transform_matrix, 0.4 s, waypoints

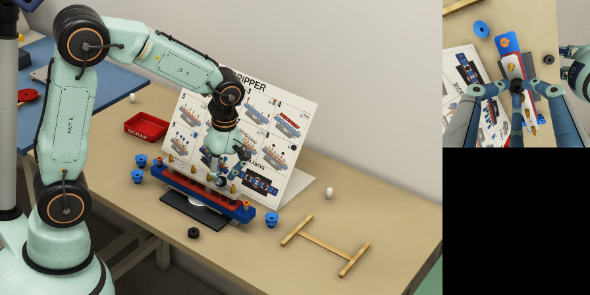R 338 -99 984, 0 1 -100, -86 52 1, 24, tips 0 -20 147, 17 10 146, -17 11 147. Base. Camera -428 -1112 1966, 49 65 -58, 81 -59 2
matrix: -0.518 -0.856 -0.002 0.338 -0.856 0.518 0.011 -0.099 -0.008 0.007 -1.000 0.984; gripper: 0.024; thumb: 0.000 -0.020 0.147; index: 0.017 0.010 0.146; middle: -0.017 0.011 0.147
base: 0.000 0.000 0.000

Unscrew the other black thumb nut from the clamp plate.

matrix: -0.912 -0.409 -0.009 0.336 -0.409 0.913 0.004 -0.097 0.006 0.007 -1.000 0.984; gripper: 0.033; thumb: 0.000 -0.022 0.146; index: 0.019 0.011 0.146; middle: -0.023 0.014 0.148
